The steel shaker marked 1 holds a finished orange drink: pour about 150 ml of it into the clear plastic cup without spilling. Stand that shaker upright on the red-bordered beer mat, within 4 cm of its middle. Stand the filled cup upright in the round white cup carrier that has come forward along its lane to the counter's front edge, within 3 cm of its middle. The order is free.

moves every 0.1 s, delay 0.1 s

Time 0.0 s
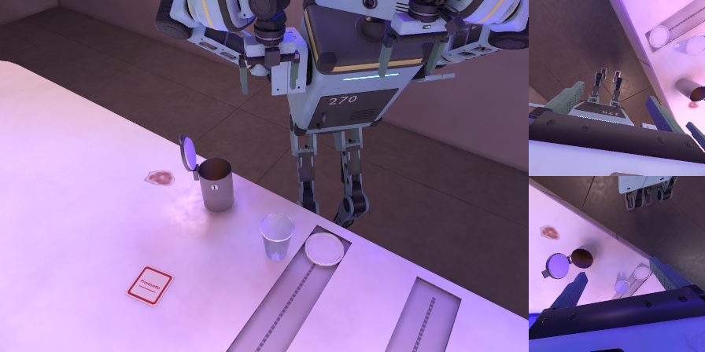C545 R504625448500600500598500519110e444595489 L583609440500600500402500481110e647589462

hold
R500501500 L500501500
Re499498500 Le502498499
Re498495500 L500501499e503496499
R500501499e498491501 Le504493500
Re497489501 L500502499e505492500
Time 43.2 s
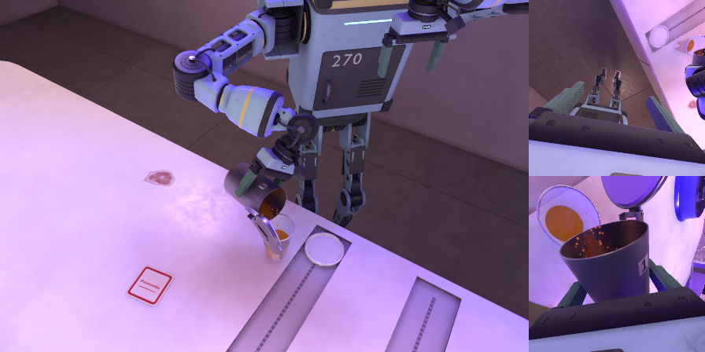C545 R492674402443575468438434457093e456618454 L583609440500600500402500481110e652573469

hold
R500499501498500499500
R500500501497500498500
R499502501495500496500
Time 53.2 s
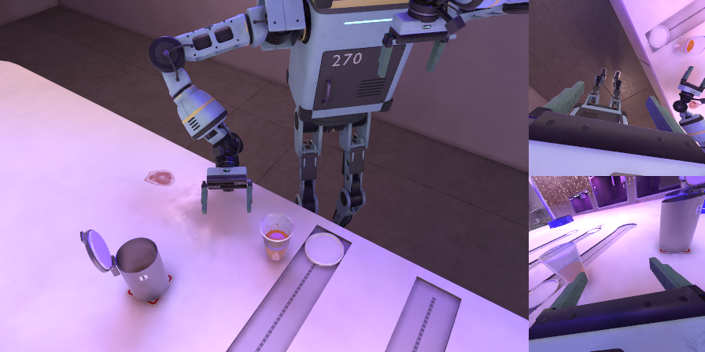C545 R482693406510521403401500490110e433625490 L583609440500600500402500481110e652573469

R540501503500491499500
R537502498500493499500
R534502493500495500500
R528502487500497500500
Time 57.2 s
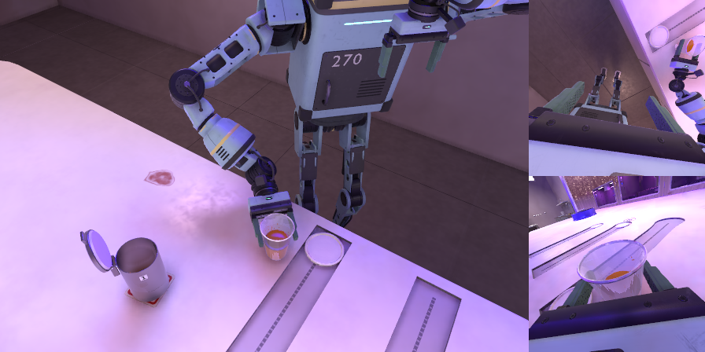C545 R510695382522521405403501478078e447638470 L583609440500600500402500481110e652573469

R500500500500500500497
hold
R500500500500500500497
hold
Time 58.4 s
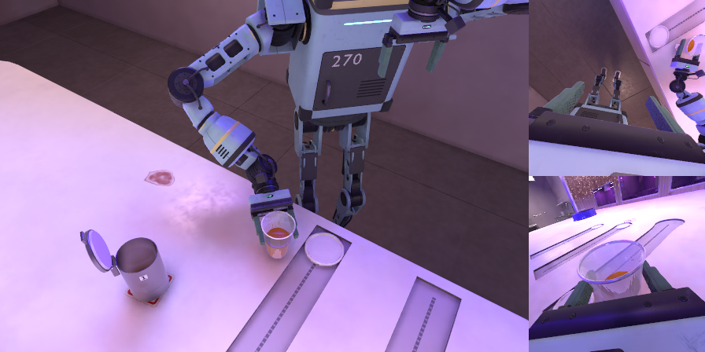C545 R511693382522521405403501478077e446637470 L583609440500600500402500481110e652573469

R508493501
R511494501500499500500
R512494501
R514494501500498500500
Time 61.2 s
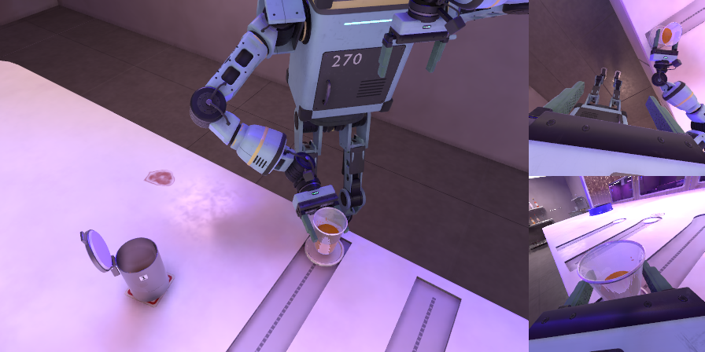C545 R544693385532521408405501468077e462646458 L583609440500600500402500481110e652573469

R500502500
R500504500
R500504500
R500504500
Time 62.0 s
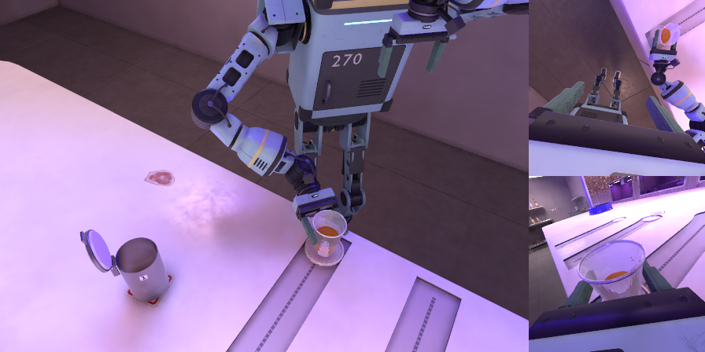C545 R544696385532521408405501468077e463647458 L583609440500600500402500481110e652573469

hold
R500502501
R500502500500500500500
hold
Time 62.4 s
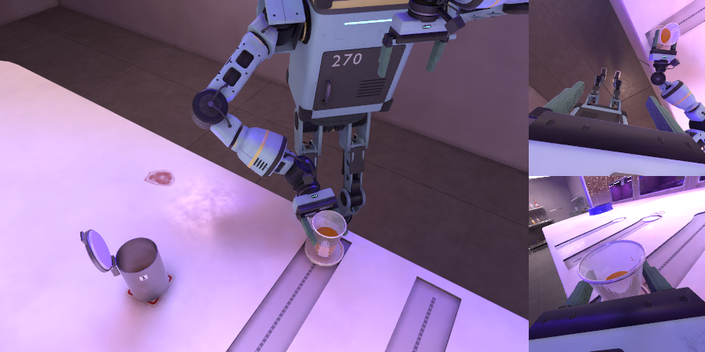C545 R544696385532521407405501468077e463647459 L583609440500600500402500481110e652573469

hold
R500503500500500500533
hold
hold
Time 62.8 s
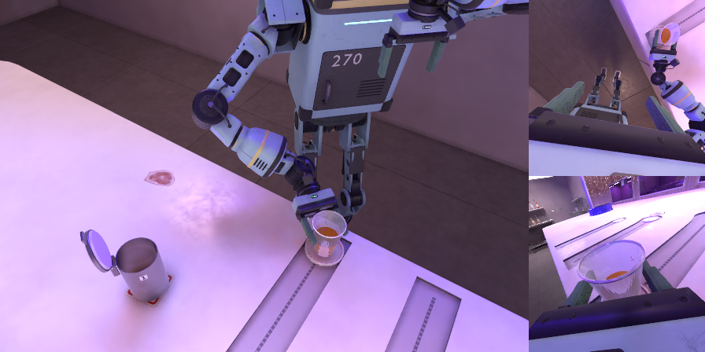C545 R544697385532520407405501468100e463648459 L583609440500600500402500481110e652573469

R500499500
hold
hold
R499500503
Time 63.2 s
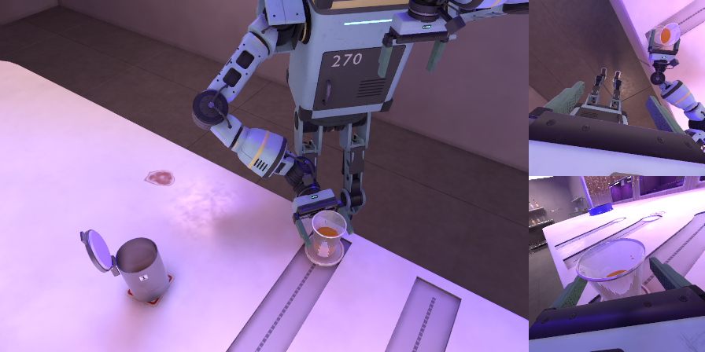C545 R544697385532520407405501468110e463648459 L583609440500600500402500481110e652573469

R497500508e496496501
R495499514
R494498519
R493498523
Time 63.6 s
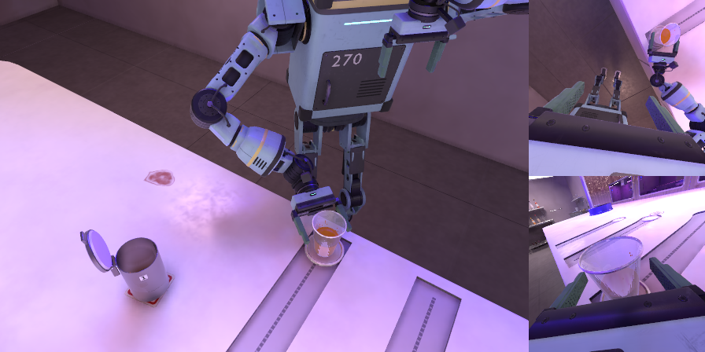C545 R542696389532520407405501468110e460647460 L583609440500600500402500481110e652573469

R492497525
R492495525
R492493526
R492492526
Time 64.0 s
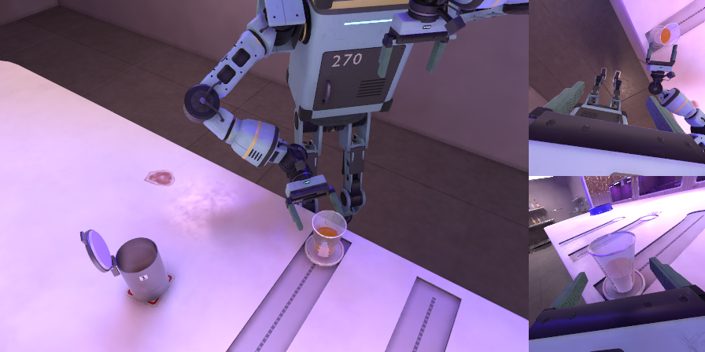C545 R539695400532520407405501468110e454646465 L583609440500600500402500481110e652573469

R492491525
R493491523
R493491521
R495491517e492493506
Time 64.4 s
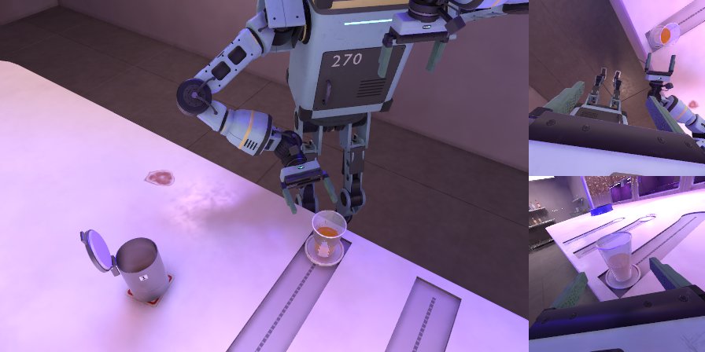C545 R535691411532521408405501468110e449644470 L583609440500600500402500481110e652573469

R496491514
R497494509500500500500
R498498504
hold
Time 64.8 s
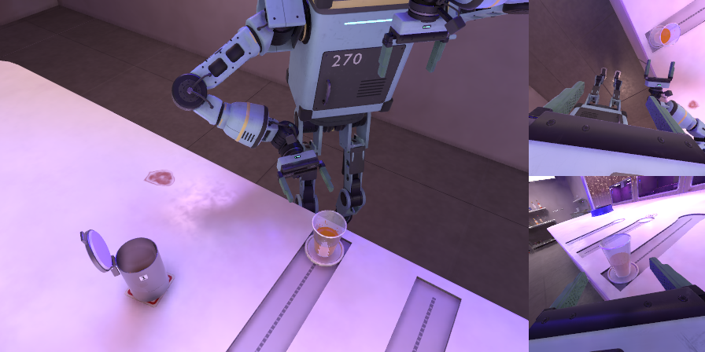C545 R533688416532521407405501468110e447642472 L583609440500600500402500481110e652573469

hold
hold
hold
hold
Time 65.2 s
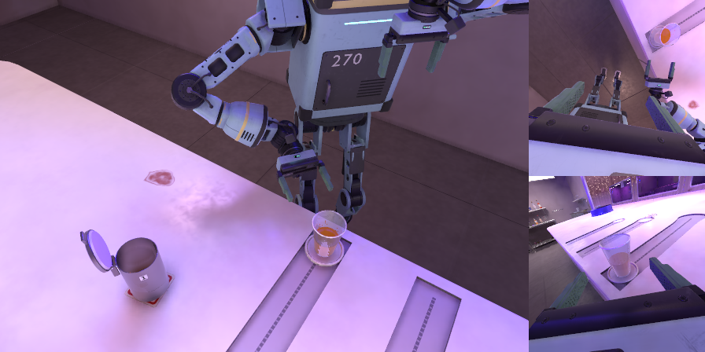C545 R533688416532521407405501468110e447642472 L583609440500600500402500481110e652573469

hold
hold
hold
hold
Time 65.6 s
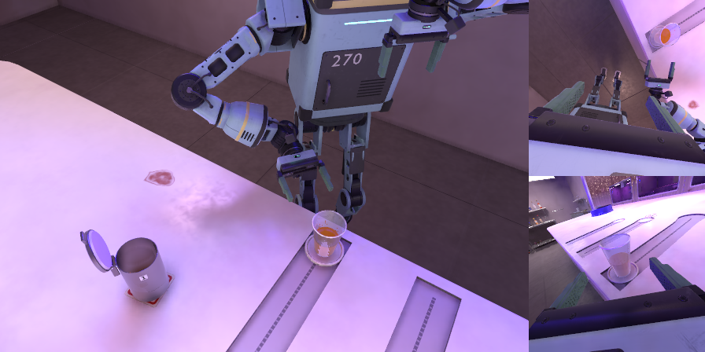C545 R533688416532521407405501468110e447642472 L583609440500600500402500481110e652573469

hold
hold
hold
hold
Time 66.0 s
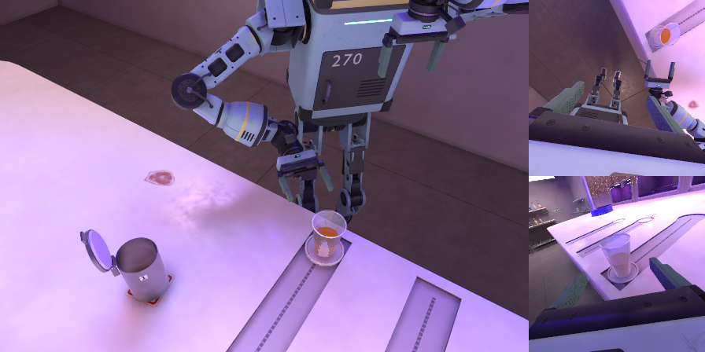C545 R533688416532521407405501468110e447642472 L583609440500600500402500481110e652573469

hold
hold
hold
hold
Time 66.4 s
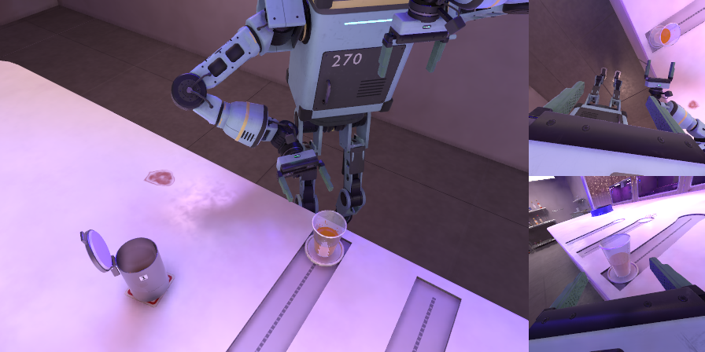C545 R533688416532521407405501468110e447642472 L583609440500600500402500481110e652573469

done
